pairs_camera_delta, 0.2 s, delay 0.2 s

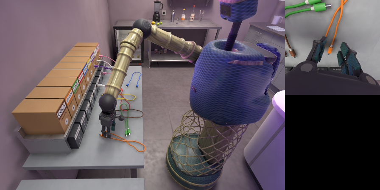R -199 213 899, -12 77 63, -29 58 -76, 44. Base. Camera 1637, 1 -79 -61

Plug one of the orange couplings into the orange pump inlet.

position x=-19 y=+27 z=+25 rotation rx=+0.0 ry=+0.4 rz=+0.3 grip=-22
